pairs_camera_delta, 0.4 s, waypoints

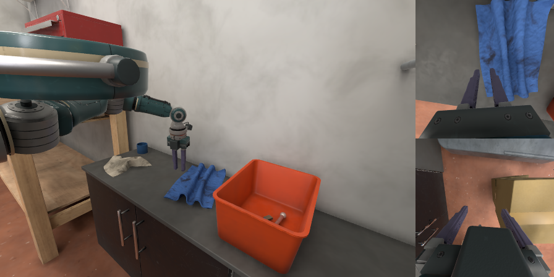R -238 272 148, -5 95 31, -57 23 -79, 80. L -117 119 771, -3 92 38, 95 15 -29, 24. Camera 433, 5 -95 -31

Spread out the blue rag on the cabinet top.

R: position x=+0 y=+0 z=+0 | L: position x=-1 y=+53 z=+18 rotation rx=+0.1 ry=+0.1 rz=+0.0 grip=-12
